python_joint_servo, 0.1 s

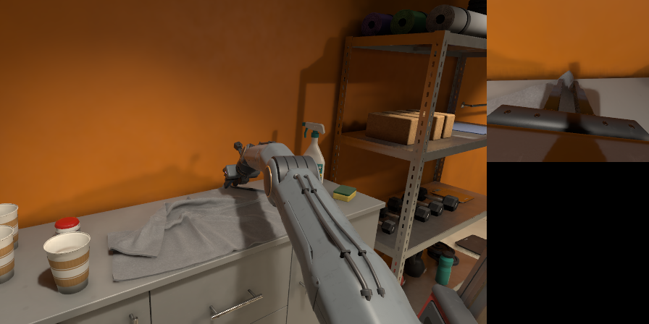R joints 70 72 32 24 28 -31, 463 -956 881, 43 -64 -64, -83 -56 0, 26. Torso joints 548. Camera 190 274 1349, 17 -94 -28, -98 -19 3
arm.servo_j([1.228, 1.259, 0.561, 0.419, 0.492, -0.539])
arm.gripper.move(0.026)
torso.move(0.548)

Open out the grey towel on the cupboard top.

arm.servo_j([1.229, 1.260, 0.558, 0.419, 0.494, -0.538])
arm.gripper.move(0.024)
